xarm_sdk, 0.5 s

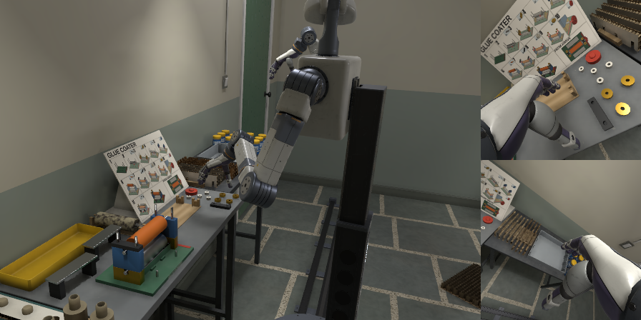R 340 -423 515, 0 0 -100, 100 0 0, 96, tips 15 -12 123, 21 106 124, 4 106 125, -13 107 122, -28 104 102. L 434 73 126, 1 0 -100, -100 -9 -1, 96, tips 16 12 123, 21 -106 124, 4 -106 125, -13 -107 122, -28 -105 102. Base. Camera -241 1412 701, 37 -88 -30, -91 -40 4
right.set_servo_cartesian([340.1, -422.6, 515.4, -180.0, 0.1, 90.0])
right.set_gripper_position(850)
right.move_thumb(15.0, -12.0, 123.1)
right.move_index(21.1, 105.7, 124.2)
right.move_middle(4.0, 106.2, 125.3)
right.move_ring(-12.5, 106.7, 121.6)
right.move_little(-28.1, 104.4, 102.2)
left.set_servo_cartesian([433.6, 72.7, 125.6, -179.2, 0.1, -84.7])
left.set_gripper_position(850)
left.move_thumb(15.6, 12.1, 123.1)
left.move_index(21.0, -106.3, 124.0)
left.move_middle(4.1, -106.4, 125.3)
left.move_ring(-12.7, -107.1, 121.9)
left.move_little(-27.9, -104.5, 102.1)
base.move(0.0, 0.0, 0.0)

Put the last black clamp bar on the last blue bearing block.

right.set_servo_cartesian([340.2, -422.5, 515.3, -180.0, 0.0, 90.0])
left.set_servo_cartesian([431.6, 25.9, 53.2, -179.1, 0.1, -84.9])
left.move_index(20.9, -106.3, 124.2)
left.move_middle(4.2, -106.5, 125.2)
left.move_little(-28.0, -104.6, 102.3)
base.move(0.0, -0.1, 0.0)
